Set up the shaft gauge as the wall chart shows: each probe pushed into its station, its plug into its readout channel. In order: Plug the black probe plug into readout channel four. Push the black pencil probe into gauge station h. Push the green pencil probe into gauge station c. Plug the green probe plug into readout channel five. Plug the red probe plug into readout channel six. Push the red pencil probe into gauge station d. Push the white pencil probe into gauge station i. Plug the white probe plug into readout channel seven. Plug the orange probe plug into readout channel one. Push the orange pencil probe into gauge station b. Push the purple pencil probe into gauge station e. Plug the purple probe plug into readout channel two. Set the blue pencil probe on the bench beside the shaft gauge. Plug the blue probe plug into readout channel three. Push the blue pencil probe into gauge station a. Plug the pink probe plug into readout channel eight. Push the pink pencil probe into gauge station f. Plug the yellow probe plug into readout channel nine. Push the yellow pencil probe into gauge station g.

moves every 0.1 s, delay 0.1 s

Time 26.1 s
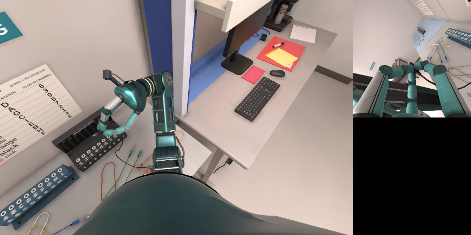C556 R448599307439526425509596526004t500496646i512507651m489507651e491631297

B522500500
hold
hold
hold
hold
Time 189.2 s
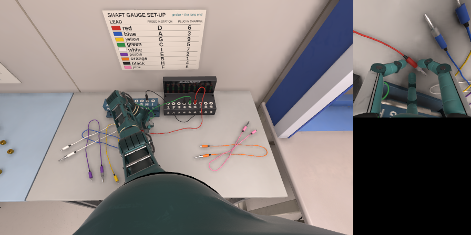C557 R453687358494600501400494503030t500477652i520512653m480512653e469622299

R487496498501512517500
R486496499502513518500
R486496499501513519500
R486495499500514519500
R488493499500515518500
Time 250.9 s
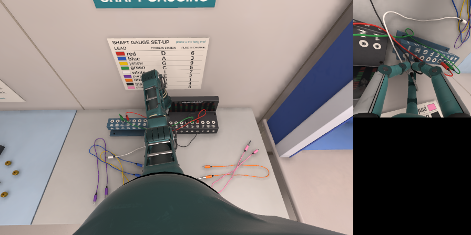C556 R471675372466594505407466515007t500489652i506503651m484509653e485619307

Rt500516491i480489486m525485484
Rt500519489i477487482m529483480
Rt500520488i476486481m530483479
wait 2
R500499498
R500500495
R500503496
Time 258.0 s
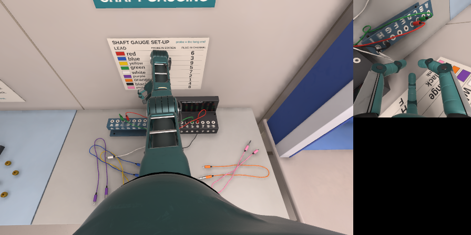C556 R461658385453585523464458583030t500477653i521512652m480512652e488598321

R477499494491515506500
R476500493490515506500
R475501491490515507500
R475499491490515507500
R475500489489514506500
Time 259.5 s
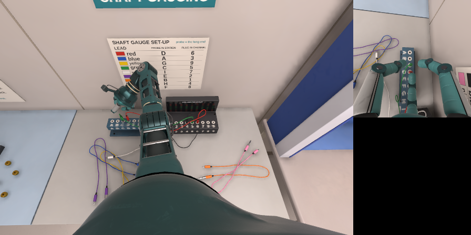C557 R428656368442581509544521588030t500477653i521512652m480512652e483611312

R495501480485511505500
R496503478485511505500
R496505477485511504500
R496508476485511504500
R496509474486511505500
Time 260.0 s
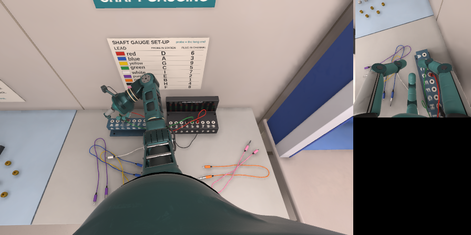C557 R426657356437578500557547567030t500477653i521512652m480512652e485624302

R497511473486511505500
R498512472485511505500
R498512472485511504500
R499511471486511504500
R499511471486511504500
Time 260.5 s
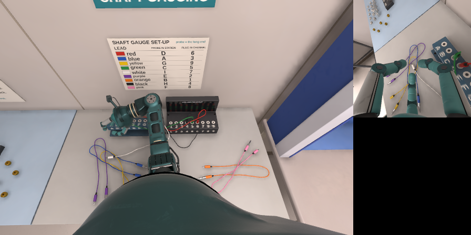C556 R424663341430572493564566538030t500477653i521512652m480512652e488637285

R500509474487511504500
R500507478489509503500
R500505482491507503500
R500504486494505502500
R500503491496504501500
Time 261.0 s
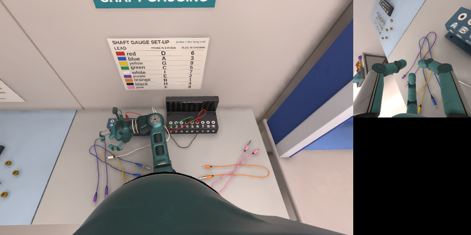C556 R424666328425566491565575512030t500477653i521512652m480512652e491644270

R500502495497502501500
hold
hold
hold
R500501500
R500506500e500507499
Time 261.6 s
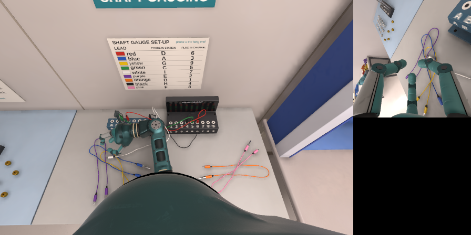C557 R424667326424564491564576508030t500477653i521512652m480512652e492645268

R500514500e500515499
R500521500e500520499
R500526500e500521499
R500526500e500521499
R500522500e500521499
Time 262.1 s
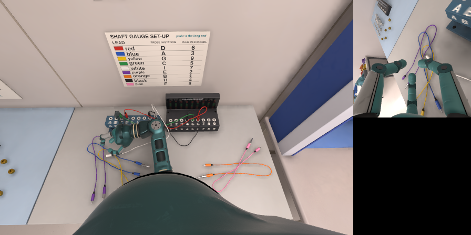C557 R424669326424564491564576508030t500477653i521512652m480512652e492646268

R500520500e500521499
R500521500e500521499
R500520500e500521499
R500520500e500521499
R500520500e500521499
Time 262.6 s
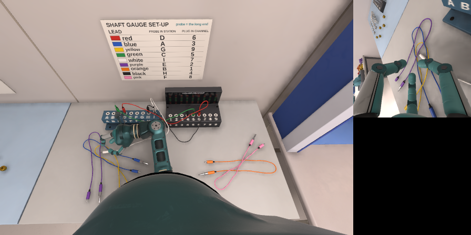C556 R424669326424564491564576508030t500477653i521512652m480512652e492646268

R500520500e500521500
R500516500e500521500
R500509500e500516500
hold
hold
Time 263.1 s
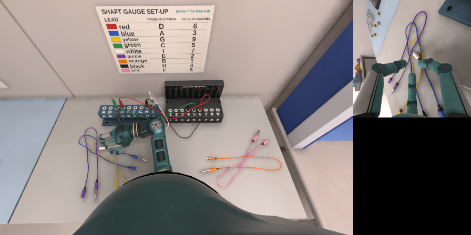C557 R424667326424565491564576508030t500477653i521512652m480512652e492645268

hold
R500501500
hold
R496502501500501500500
R488506501
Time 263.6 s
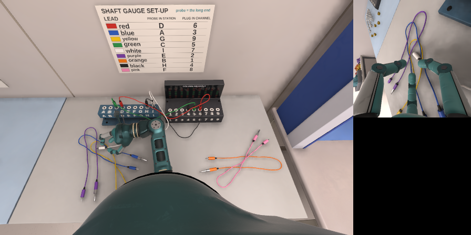C557 R423667326424564491564576508030t500477653i521512652m480512652e491645268

R482509501
R480509502500501500500
R480509502
R480510501500501500500
R483510501
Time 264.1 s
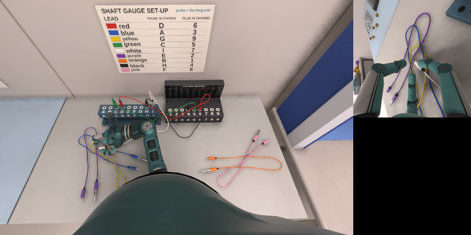C557 R413672327424565492564576506030t500477653i521512652m480512652e488644270

R489511501500501500500
R494511500
R498510499
R502507500
R506506500
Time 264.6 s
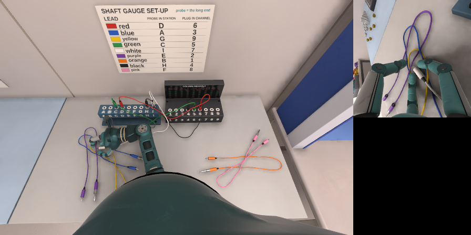C556 R409676327424564493564577506029t500477653i519511651m480512652e486643271

R508505500i502501502
R510505500m498501501
R509505500m498501502
Ri505503502m497502502
R503504499i506504502
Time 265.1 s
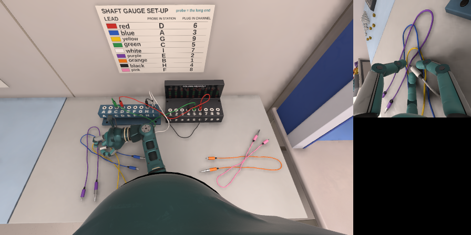C556 R412677328423564493564577507025t500477653i517510651m482510652e488643271

Ri507504503m496503502
Ri507504503m495503502
Ri508505503
R502505500m494503502
Ri509505502
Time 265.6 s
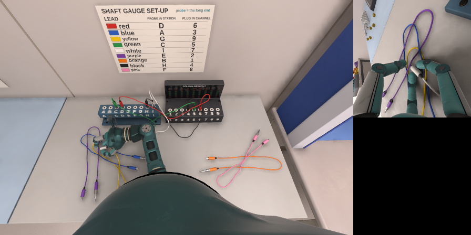C556 R413677328423564493564577507026t500477653i517510652m482511652e488643271

hold
Ri510506503m494504503
Ri510506503m493504502
hold
Ri511506503m493504502
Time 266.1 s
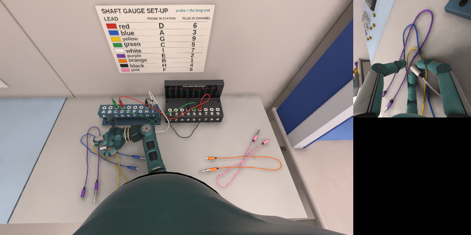C556 R413677328423564493564577507028t500477653i518511652m481511652e488643271

R501505500m493504502
R501500500
R501496500i511506503m493504502
R503494500500495500500i509505503
R505495501500489500500m502499500
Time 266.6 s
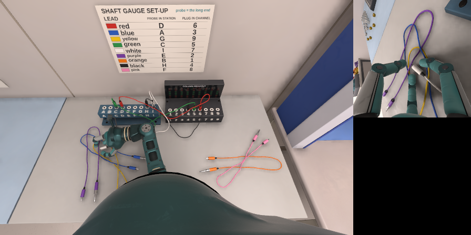C556 R414675327424564491564576508039t500477653i527515654m475515654e488643272

R504500501500491500500i501500501m505497499
R502506500i494496499
R501508499i492495498m503498499
R500509498i493496497
R500508498i495497498
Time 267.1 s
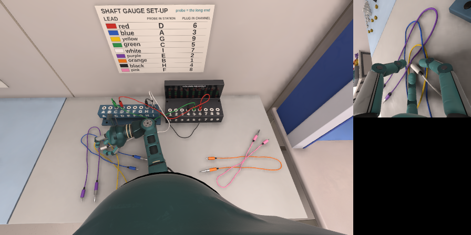C556 R414676328425564485563577514030t500477653i521512653m480512653e487641277

hold
hold
hold
Rm498501501
Ri501501501m497502501
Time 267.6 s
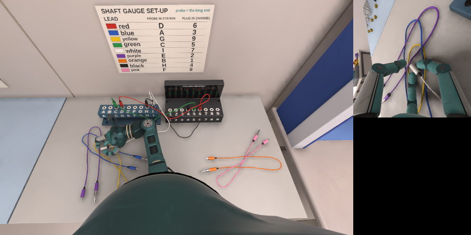C556 R415677328425564485563577514027t500477653i518510651m482511652e487641277

Ri502501501
hold
Ri503502501m496502501
hold
Ri504502502m496503502
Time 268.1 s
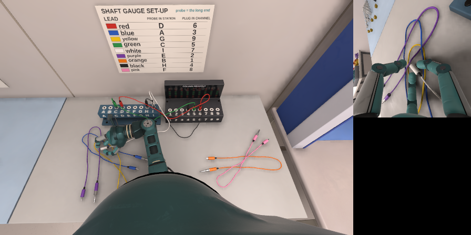C556 R415677328425564485563577514027t500477653i518510651m481511651e487641277

Rm495503502
hold
Ri505503502
Rm494503502
Ri506503503m494503503
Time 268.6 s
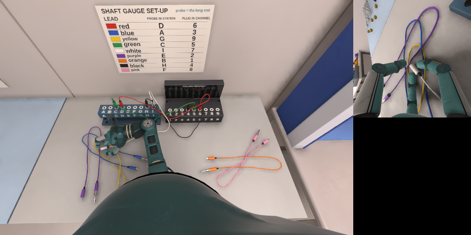C556 R415677328425564485563577514027t500477653i518510652m481511652e487641277

Rt500503499i503502502m497502502
Rt500508499i496498501m504498501
Rt500512500i491495501m509495501
Rt500502499i496498498m504498498
Rt500507497i489494495m511494495
R499503498499500500500t500513494i483490490m517490490
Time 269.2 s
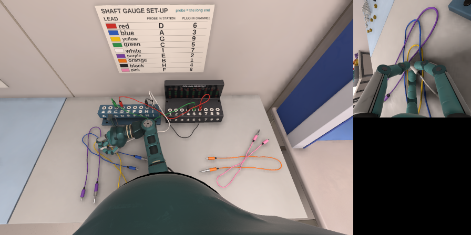C557 R415677328425564485563577514012t500486651i512507651m487508651e487641276

Rt500514494i482490490m518489490
hold
Rt500503498
hold
hold
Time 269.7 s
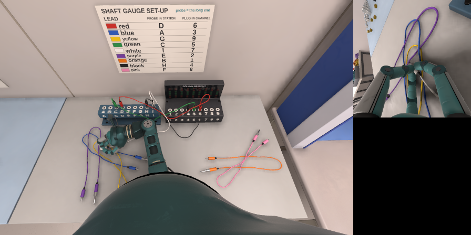C556 R415677327425564485563577513003t500497647i511506651m488507652e487641276

hold
R500498499
R500494499
R504493500t500502499
R509495502
R511497503
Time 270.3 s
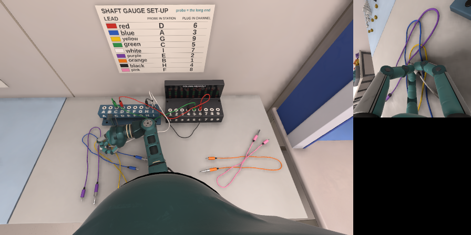C556 R416675327425564484563577513003t500497647i511506651m488507652e488641276

R510497502
R506495501
R502492501
R500486500
R500481500
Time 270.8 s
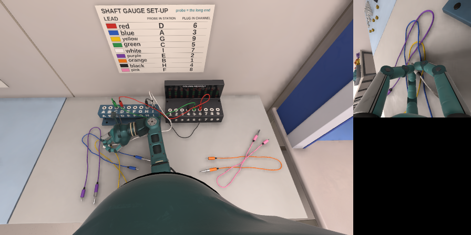C557 R419672328425564484563577513003t500497647i511506651m488507652e489642275

R500482500
R500486500
R500491500
R500495500
R500497500
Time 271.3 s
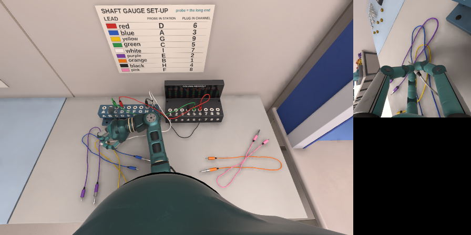C556 R419664328425564484563577513003t500497647i511506651m488507652e489642275

hold
hold
hold
R504491501504500499500
R510484503508499498500
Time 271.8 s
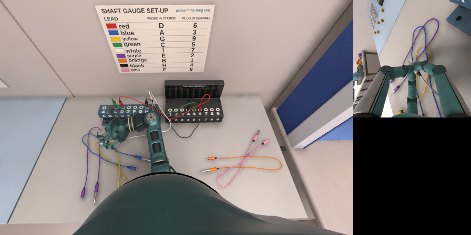C557 R420662328425565486563576515003t500497647i511506651m488507652e489642275

R518488504514499496500
R525495506520499494500
R531500507524498493500
R534502508526497492500
R535503507526497491500
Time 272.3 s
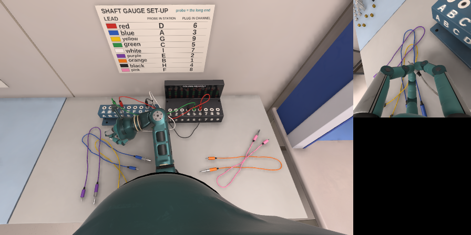C556 R432660332432573507569561539003t500497647i511506651m488507652e492643272

R536502506526498490500
R537501505525498490500
R538500505525497489500
R539499504525497489500
R539498503525498489500
